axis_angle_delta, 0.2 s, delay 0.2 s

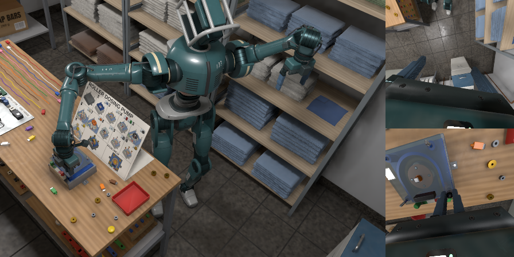R 227 -644 971, 0 0 -100, 90 43 -1, 15. L 397 232 1390, 0 0 -100, 0 100 0, 110. Base. Camera 1167 -654 2206, -59 36 -72, 40 91 12

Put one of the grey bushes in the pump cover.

right position: -0.2 0.1 0.0; rotation: 0.55 -0.80 0.23 0.1; gripper: 0.7
left position: 0.0 0.0 0.0
base: 0.0 0.0 0.0
